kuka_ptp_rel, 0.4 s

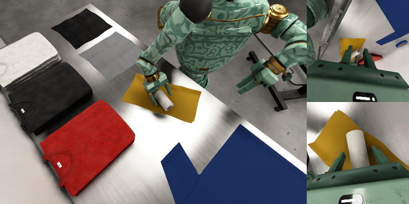R joints 147 -12 146 142 86 72 -171, 398 -266 36, 39 37 -84, 56 -82 -10, 80. L joints 99 41 -67 125 122 -92 1, 427 53 180, 17 -52 -84, 90 -26 34, 33. Torso joints 256. Camera 773 -309 727, -45 0 -89, -1 100 0

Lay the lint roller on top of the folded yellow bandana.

R: PTP_REL {A1 8.97, A2 -3.57, A3 -3.51, A4 0.93, A5 -10.58, A6 0.34, A7 9.46}
